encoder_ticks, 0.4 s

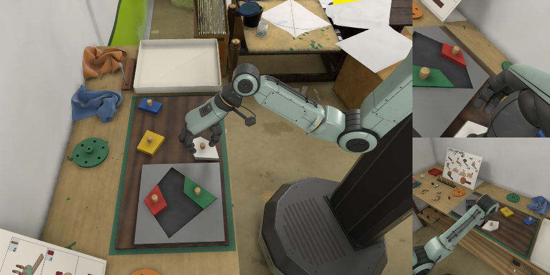R joints 33 5 109 18 -81 -27, 544 -204 88, 1 0 -100, 100 -6 1, 43, tips 19 25 149, 31 87 150, 9 88 150, -13 48 80. Torso joints 655. Camera 695 332 876, -17 -57 -80, -96 29 0
2420,2109,3292,2250,1122,1745,43,19,25,149,31,87,150,9,88,150,-13,48,80,655

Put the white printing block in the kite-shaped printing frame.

2493,2140,3223,2343,1093,1570,44,19,25,149,31,87,150,9,88,150,-13,49,80,655
